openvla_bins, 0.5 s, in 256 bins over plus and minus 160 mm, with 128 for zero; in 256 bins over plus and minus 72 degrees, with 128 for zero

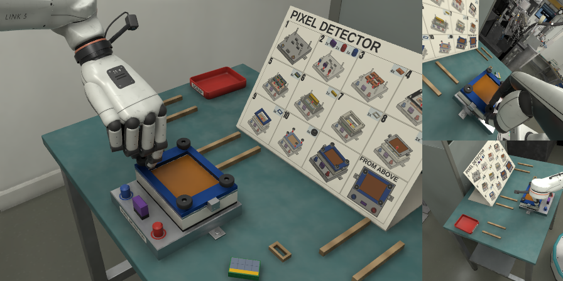R -128 27 840, -1 82 58, 72 40 -56, 9, tips 22 45 176, 22 88 178, 10 63 89, -15 61 80, -31 60 72. Base. Camera 611, -2 -81 -59

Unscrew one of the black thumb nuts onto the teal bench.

128 128 127 127 94 103 0 127 128 129 128 127 128 128 128 128 128 128 128 128 128 128 128 128 128
